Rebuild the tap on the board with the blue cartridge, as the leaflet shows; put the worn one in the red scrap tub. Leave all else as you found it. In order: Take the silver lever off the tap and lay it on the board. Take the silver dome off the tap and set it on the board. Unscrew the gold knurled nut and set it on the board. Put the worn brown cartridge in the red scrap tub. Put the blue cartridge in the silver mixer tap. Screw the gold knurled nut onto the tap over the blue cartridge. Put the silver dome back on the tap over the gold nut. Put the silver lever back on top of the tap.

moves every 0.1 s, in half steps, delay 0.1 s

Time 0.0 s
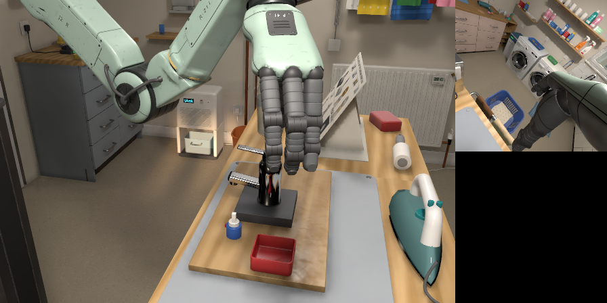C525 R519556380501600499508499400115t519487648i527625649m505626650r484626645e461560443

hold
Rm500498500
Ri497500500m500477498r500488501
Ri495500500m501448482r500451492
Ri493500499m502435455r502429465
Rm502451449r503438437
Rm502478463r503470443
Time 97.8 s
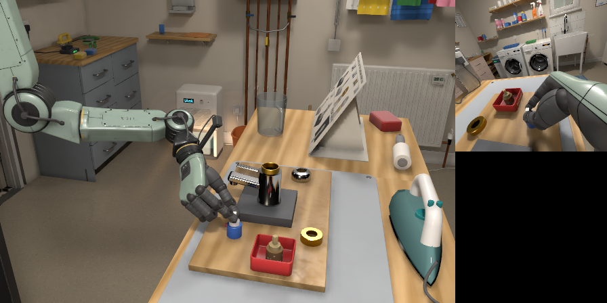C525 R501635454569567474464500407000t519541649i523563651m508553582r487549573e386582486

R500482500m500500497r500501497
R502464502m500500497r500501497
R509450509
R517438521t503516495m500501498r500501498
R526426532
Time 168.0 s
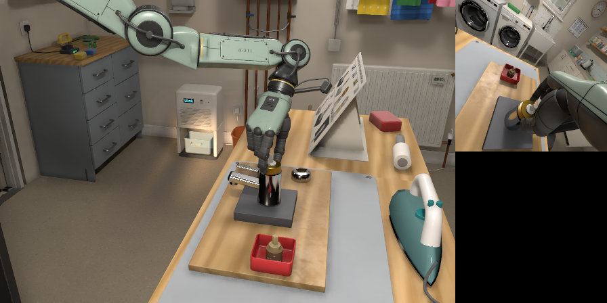C525 R525616482500600499443500418027t520525649i520587650m508554575r487552567e456541497

R500502500500494500500
R500502500500478500500t500499500i500501500
R500500500500460500500
R498498500500450500500t500497500i500502500
R498498500500442500500t499493500i500506500m500499503r500499503
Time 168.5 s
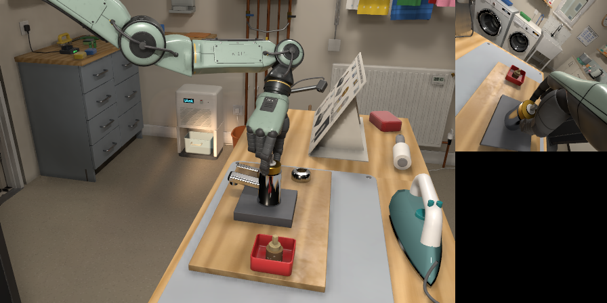C525 R525616482500600500458500409030t520523649i519589650m508554575r487552567e450548498

R498500500500436500500i500507500m500499507r500499506
R500502500500430500500t499497500i500504500r500499506
R500502500500424498500m500500507r500499506
R500500500500420498500t500501500i500499500m500500507r500498505
R500500500500420498500m500500506r500498505
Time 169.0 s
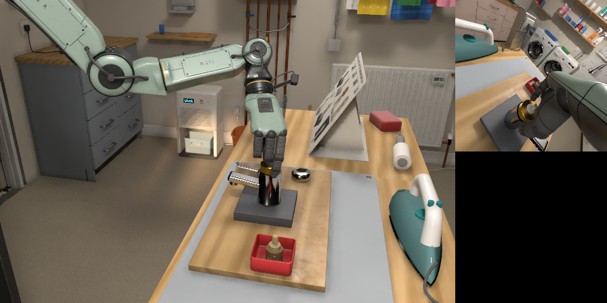C525 R525616482499600500521500402038t519517649i519596650m508553583r487551574e430565495

R500500500500422498500m500500504r500498504
R500500498500426498500
R500500500502430498500
R500500500502432498500
R500500500502434500500
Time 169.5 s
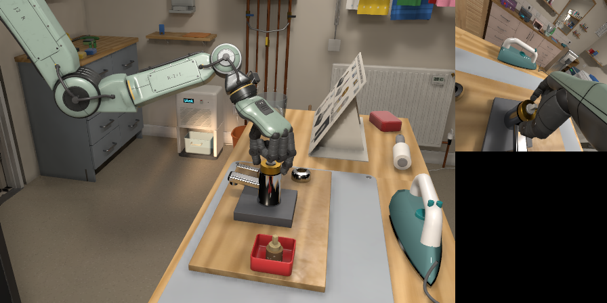C525 R525616482499600499581500441037t519517649i519595650m508553589r487548579e414575488

R500500500502438500500m500500501
R500500500502438498500
R500500500502438498500
R502500500502440500500
R502500500502440500500
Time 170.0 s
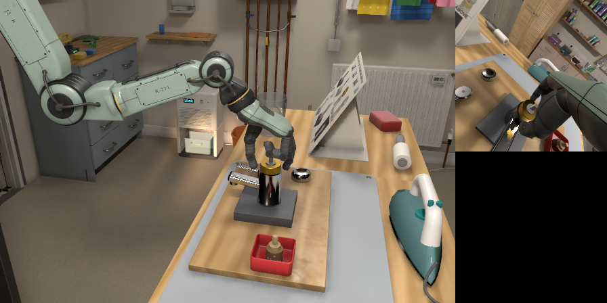C525 R525616482500600499600500498037t519517649i519595650m508553590r487548579e410576483

R502500498502438500500
R500500498502436502500
R500498500502434502500
R502498500502430502500
R502500500502428502500
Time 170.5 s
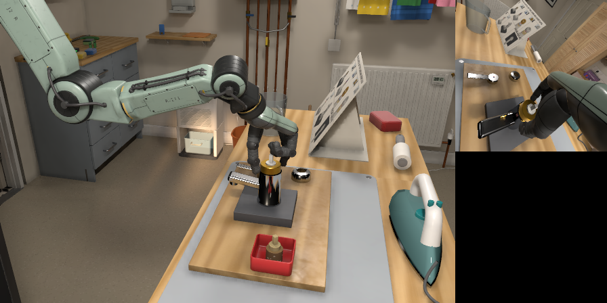C525 R525616482500600499579501561037t519517649i519595650m508553590r487548579e422571475

R502500500502424502500
R500498500502422502500
R500496498502426502500
R500498500500430502500
R500498500500438502500
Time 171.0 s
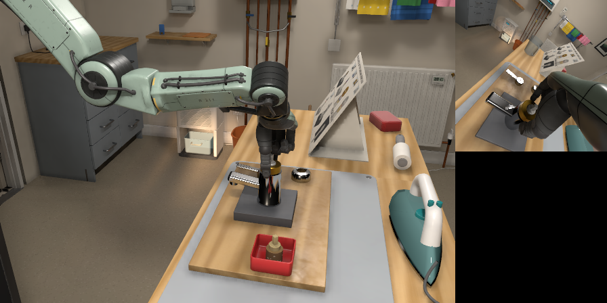C525 R525616482501600499526500597037t519517649i519595650m508553590r487548579e438560470

R500496500500446502500
R500496500500452502500
R500498502500462502500
R500498502500480500500
hold
